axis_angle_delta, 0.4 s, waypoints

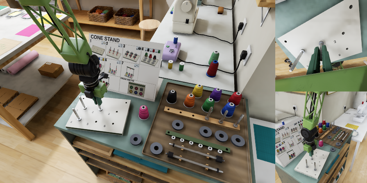R 799 87 67, 0 0 -100, 0 -100 0, 8. Camera 408 -300 683, 62 28 -73, 35 -93 -6

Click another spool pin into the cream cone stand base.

position: 0.1 0.0 0.3; rotation: -0.34 -0.93 0.10 0.2; gripper: 0.0
